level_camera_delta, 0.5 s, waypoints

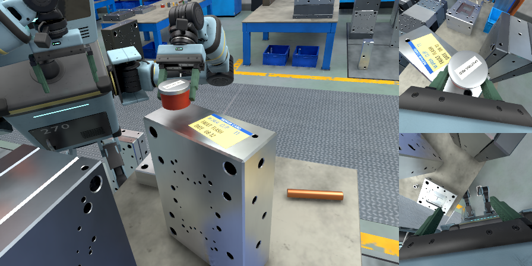R -352 257 698, -2 100 5, -92 0 -38, 110. L -79 283 625, -16 67 -73, -98 0 22, 66. Camera 761, -5 53 85, 100 9 0

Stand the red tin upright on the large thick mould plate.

R500500500 L500528500500500500490
